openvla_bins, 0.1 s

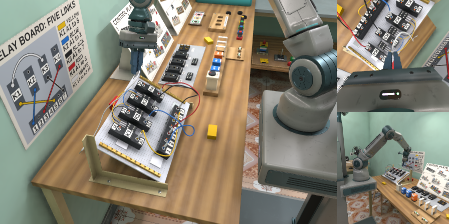R -105 -135 943, -12 93 34, -86 8 -51, 5. Base. Camera 708, -1 -77 -64

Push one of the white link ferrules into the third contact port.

132 138 125 119 125 123 1 128 128 128
